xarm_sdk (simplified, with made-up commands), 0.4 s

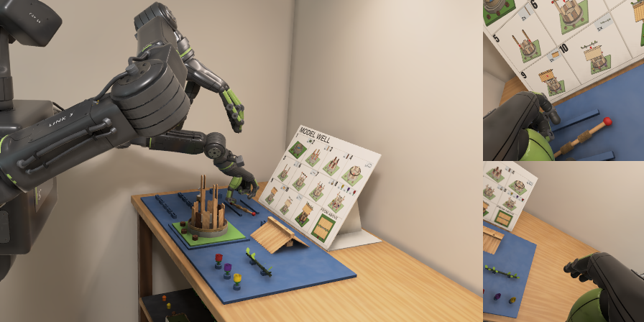R 426 9 393, 0 0 -100, 100 0 0, 96, tips 15 -12 123, 21 106 124, 4 106 125, -13 107 122, -28 104 102. L 591 524 37, -1 0 -100, -87 -49 0, 31, tips 16 -15 110, 16 -77 108, 6 -44 74, -10 -41 66, -22 -39 59. Base. Camera 330 -1023 601, 16 95 -26, 99 -15 4
right.set_servo_cartesian([426.2, 8.9, 392.6, -179.9, 0.1, 90.0])
right.set_gripper_position(850)
right.move_thumb(15.0, -11.9, 123.1)
right.move_index(21.1, 105.6, 124.2)
right.move_middle(4.0, 106.2, 125.3)
right.move_ring(-12.5, 106.7, 121.6)
right.move_little(-28.1, 104.4, 102.2)
left.set_servo_cartesian([591.2, 524.3, 37.4, 179.7, 0.5, -60.4])
left.set_gripper_position(272)
left.move_thumb(16.4, -14.7, 109.7)
left.move_index(16.2, -77.1, 107.9)
left.move_middle(6.3, -43.8, 74.3)
left.move_ring(-9.6, -40.5, 65.7)
left.move_little(-21.6, -39.4, 59.0)
base.move(0.0, 0.0, 0.0)

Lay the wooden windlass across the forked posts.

right.set_servo_cartesian([426.4, 8.7, 392.5, -179.9, 0.1, 90.0])
right.move_thumb(14.9, -11.9, 123.1)
left.set_servo_cartesian([591.8, 523.6, 37.8, 179.8, 0.3, -60.5])
left.set_gripper_position(98)
left.move_thumb(17.5, -29.3, 106.0)
left.move_index(17.7, -65.9, 107.8)
left.move_middle(6.3, -43.8, 73.9)
left.move_ring(-9.6, -40.6, 65.9)
left.move_little(-21.5, -39.4, 59.1)
base.move(0.0, -0.1, 0.0)
